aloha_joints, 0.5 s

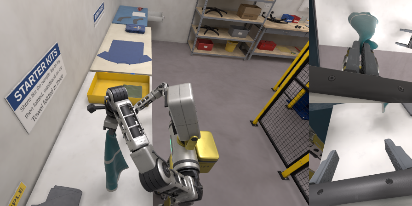R joints 60 81 -95 102 162 -55 -122, 340 -232 967, 4 93 -36, 100 -1 10, 84. L joints 143 11 -97 63 129 -111 49, 402 49 1407, 15 0 -99, -13 -99 -2, 6. Torso joints 487. Base. Camera 295 496 2010, -9 -72 -68, -99 3 11
[2.494, 0.198, -1.688, 1.097, 2.249, -1.934, 0.853, 0.05, 1.040, 1.406, -1.665, 1.783, 2.824, -0.961, -2.136, 0.77, 0.487, 0.000, 0.000, 0.000]

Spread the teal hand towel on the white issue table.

[2.498, 0.204, -1.691, 1.104, 2.253, -1.931, 0.890, 0.07, 1.034, 1.400, -1.665, 1.779, 2.830, -0.960, -2.143, 0.73, 0.487, 0.000, 0.000, 0.001]
